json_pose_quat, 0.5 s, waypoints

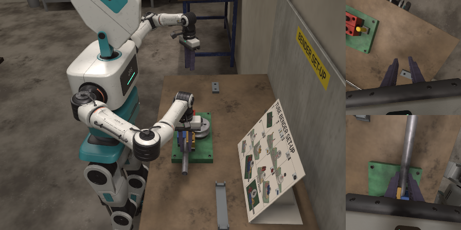R 391 -95 71, -1 -1 -100, -99 -14 1, 24. L 332 390 209, 1 0 -100, -66 75 0, 30. Base. Camera 602 -1100 1038, -20 77 -60, 98 21 -6
{"right": {"position": [0.391, -0.095, 0.071], "rotation": [0.007, 0.756, -0.654, -0.001], "gripper": 0.024}, "left": {"position": [0.332, 0.390, 0.209], "rotation": [0.002, -0.354, 0.935, -0.001], "gripper": 0.030}, "base": [0.000, 0.000, 0.000]}

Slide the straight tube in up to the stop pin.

{"right": {"position": [0.392, -0.091, 0.072], "gripper": 0.036}, "left": {"position": [0.332, 0.391, 0.209]}}
